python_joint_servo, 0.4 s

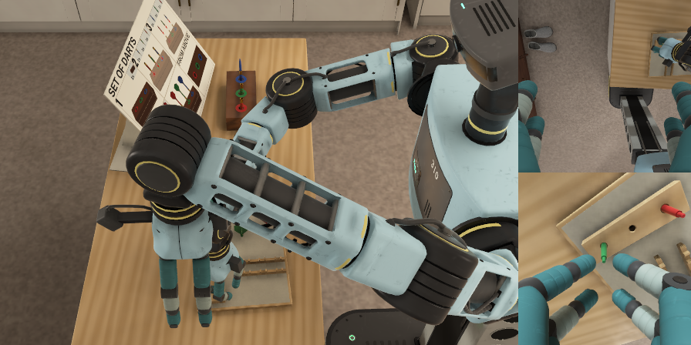R joints 77 3 -93 64 -95 81 1, 488 42 65, -8 4 -100, -50 -87 0, 14, tips 18 -15 131, 19 15 131, -19 15 131, -19 -14 131. L joints 144 23 -129 47 -47 115 -74, 502 270 525, 0 0 -100, 0 -100 0, 112, tips 19 66 131, 19 -66 131, -19 -66 131, -19 66 131. Torso joints 730. Base. Camera 423 666 1194, -1 -63 -78, -100 3 -1
right.servo_j([1.353, 0.045, -1.627, 1.112, -1.651, 1.416, 0.026])
right.gripper.move(0.014)
right.move_thumb(0.018, -0.015, 0.131)
right.move_index(0.019, 0.015, 0.131)
right.move_middle(-0.019, 0.015, 0.131)
right.move_ring(-0.019, -0.014, 0.131)
left.servo_j([2.519, 0.405, -2.244, 0.817, -0.812, 2.012, -1.286])
left.gripper.move(0.112)
left.move_thumb(0.019, 0.066, 0.131)
left.move_index(0.019, -0.066, 0.131)
left.move_middle(-0.019, -0.066, 0.131)
left.move_ring(-0.019, 0.066, 0.131)
torso.move(0.730)
base.move(0.000, 0.000, 0.000)

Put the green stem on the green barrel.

right.servo_j([1.322, 0.029, -1.644, 1.075, -1.668, 1.383, 0.010])
right.move_middle(-0.019, 0.015, 0.130)
